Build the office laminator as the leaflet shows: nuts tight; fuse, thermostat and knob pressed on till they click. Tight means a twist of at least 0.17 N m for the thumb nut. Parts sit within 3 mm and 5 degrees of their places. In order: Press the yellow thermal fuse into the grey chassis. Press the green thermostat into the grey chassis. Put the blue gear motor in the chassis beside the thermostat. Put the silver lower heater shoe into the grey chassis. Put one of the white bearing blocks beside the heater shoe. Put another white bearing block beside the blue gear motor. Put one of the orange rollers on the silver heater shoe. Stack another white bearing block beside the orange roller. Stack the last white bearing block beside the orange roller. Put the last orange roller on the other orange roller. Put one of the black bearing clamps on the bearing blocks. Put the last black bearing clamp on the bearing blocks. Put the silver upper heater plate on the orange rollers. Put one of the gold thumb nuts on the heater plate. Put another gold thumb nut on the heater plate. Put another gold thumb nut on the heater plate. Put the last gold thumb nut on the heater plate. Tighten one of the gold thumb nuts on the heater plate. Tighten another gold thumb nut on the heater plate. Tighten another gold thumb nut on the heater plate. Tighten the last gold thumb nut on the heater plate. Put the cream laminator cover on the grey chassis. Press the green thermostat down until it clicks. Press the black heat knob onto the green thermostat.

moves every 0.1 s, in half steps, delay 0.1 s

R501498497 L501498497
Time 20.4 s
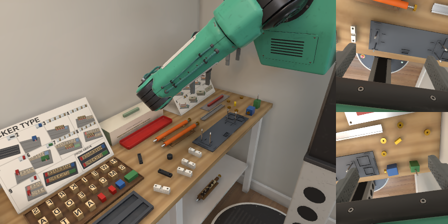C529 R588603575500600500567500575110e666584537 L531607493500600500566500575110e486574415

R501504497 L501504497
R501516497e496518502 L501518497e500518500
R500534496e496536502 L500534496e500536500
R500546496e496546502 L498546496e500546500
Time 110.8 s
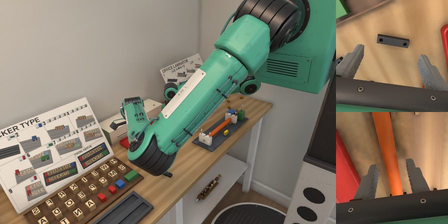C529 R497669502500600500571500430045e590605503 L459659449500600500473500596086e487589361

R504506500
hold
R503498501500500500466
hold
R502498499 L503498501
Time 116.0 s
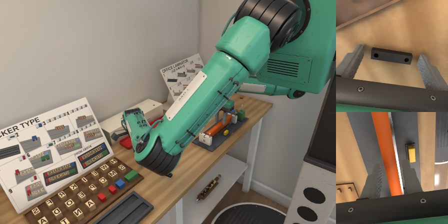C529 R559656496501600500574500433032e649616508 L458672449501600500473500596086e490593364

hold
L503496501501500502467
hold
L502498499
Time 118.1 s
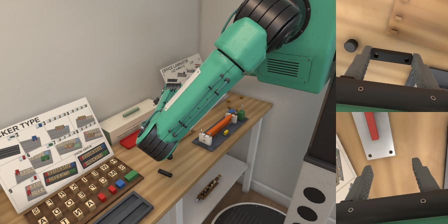C529 R554653562500600500574500433063e643602537 L505654475500600500569500573064e489596384

R500496529 L596484556500558500500e508502582
L597486555500556500500e511502583
L599488555501556497500e517502587
R501498497500500500500 L599490555501558497500
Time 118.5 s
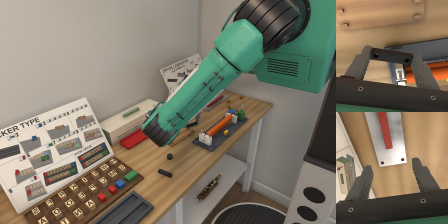C529 R554653566500600500574500433063e643601538 L528651489500600500595500532064e491596402

L597488554500558500500
L597488554500558500500
L597488554500556500500
L595490555502556499500
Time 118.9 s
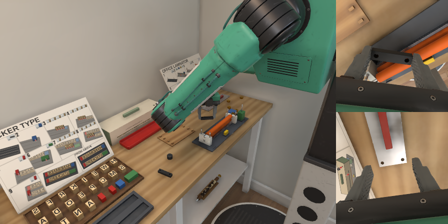C529 R554653566500600500574500433063e643601538 L546649500499600499600501495064e498596421

L594490553502558499500
L593490551500558500500
L595490550500556500500
L594488548502554499500e555472582
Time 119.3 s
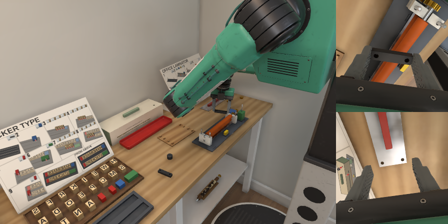C529 R554653566500600500574500433063e643601538 L566648512499600499589500454064e509592439

L579490540502546499500
L557490531502532499500
L531494514499518498500
hold
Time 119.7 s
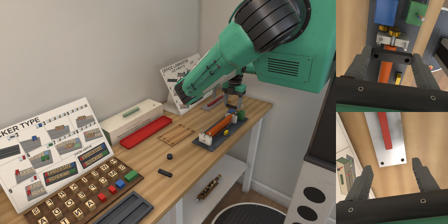C529 R554653566500600500574500433063e643601538 L579646519500600500574500433064e517588450

hold
hold
hold
hold
L500498496
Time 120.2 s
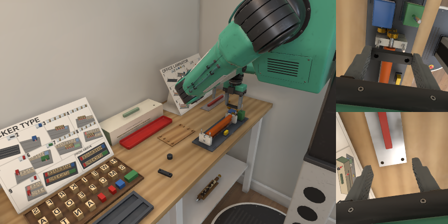C529 R554653566500600500574500433063e643601538 L579646519500600499574500433064e517588450

R498498496
L497500495
hold
hold
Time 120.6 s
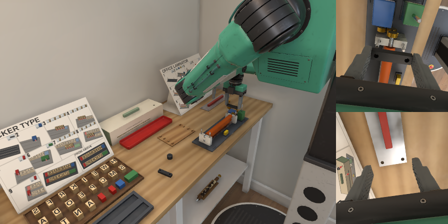C529 R553653566500600500574500433063e642601538 L579646518500600499574500433064e517588449

hold
L500508500
L499518503502498499500
L499522503
L499520498503500501500
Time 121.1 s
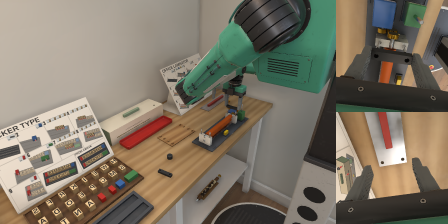C529 R553653566500600500574500433063e642601538 L579649519500600500575500433064e518589449

hold
L501502497
hold
hold
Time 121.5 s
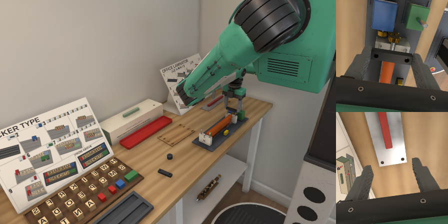C529 R553653566500600500574500433063e642601538 L579651519500600501574501433064e518589449

L499512498
L499526498
L498528496
L500522496
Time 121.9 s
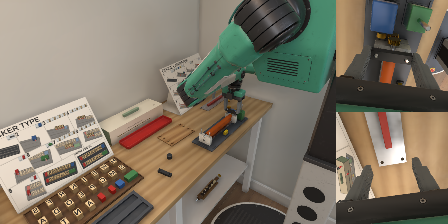C529 R554653566500600500574500433063e642601538 L578656519500600501574501433064e519591448

L500512496
hold
hold
L499500498
L499502498
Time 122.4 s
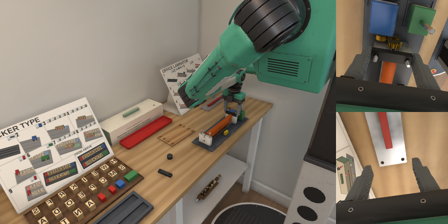C529 R553653566500600500574500433063e642601538 L578657519500600501574501433064e520591448

hold
L499500498500500500500
hold
hold
L499500498500500500514
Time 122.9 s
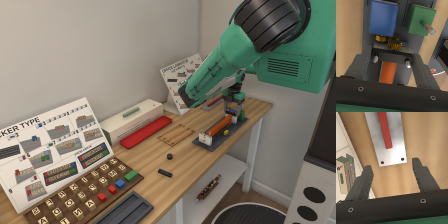C529 R553653566500600500574500433063e642601538 L578658519500600500574500433064e520591448

L499500498500500500510
hold
L501498497503500501500
L500484496
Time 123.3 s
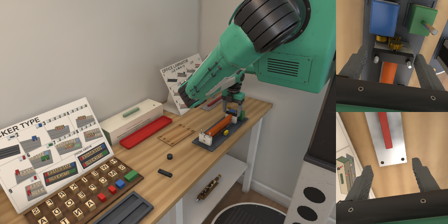C529 R553653566500600500574500433063e642601538 L578658519500600500574500433074e520591448

L499460494
L487448482500498500513
L467454463
L444468443500498500500
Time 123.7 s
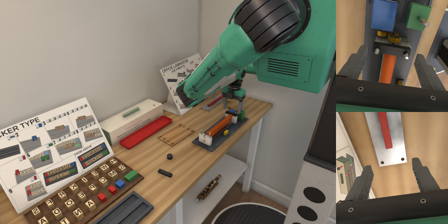C529 R554653566500600500574500433063e642601538 L575649516500600501575501434087e514590445

L429482425500496500500e422498440
R500496496 L423490417e419496428
L424492415498496501500e425496423
L425492418498496501500e431492420
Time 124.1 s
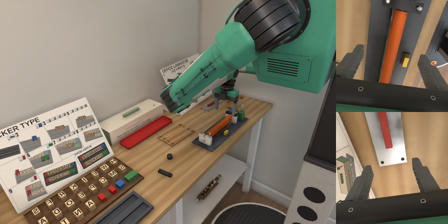C529 R553653566500600500574500433063e642601538 L561647501500600501576501435087e497590430

L425494423498496501500e434488418
L425496423499496498500e438484417
L426496424499496498500
L425496423500496500500
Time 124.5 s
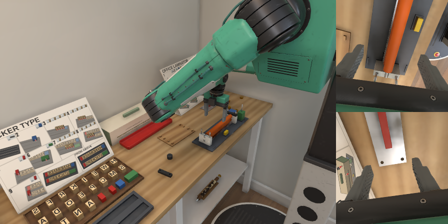C529 R554653566500600500574500433063e643601538 L544645483501600501579500438087e484587411

L422496420498496501500
L423502417498496501500
L428510419500496500500
L429518421500496500500
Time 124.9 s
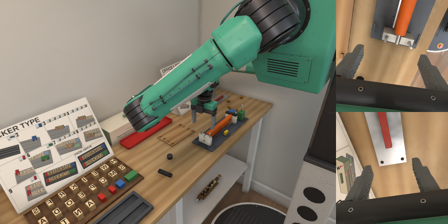C529 R553653566500600500574500433063e643601538 L529646468500600501580500440087e475581390

L426522420500496500500
L424522419500496500500
L422520420498496501500e483452408
L423518422498496501500e488450415
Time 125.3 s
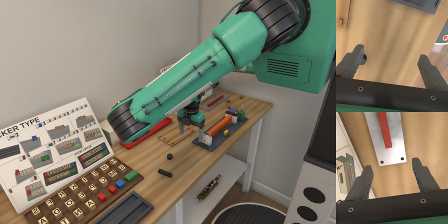C529 R553653566500600500574500433063e643601538 L513650451500600501582500443087e471572369

L423520422500496500500e493450417
L425524421500496500500
L425524423501496502500
L437518433
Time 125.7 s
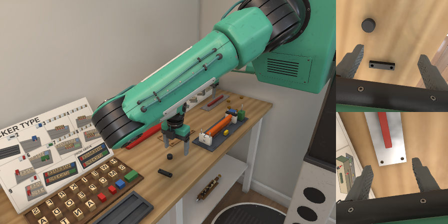C529 R553653566500600500574500433063e643601538 L495656433500600501584500445087e471562351

L452514445500498500500
L470508465
L489502485
hold
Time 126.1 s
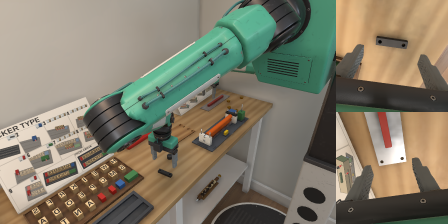C529 R553653566500600500574500433063e642601538 L487658425500600501584500446087e472558344

L502498499
hold
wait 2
L504498503
hold
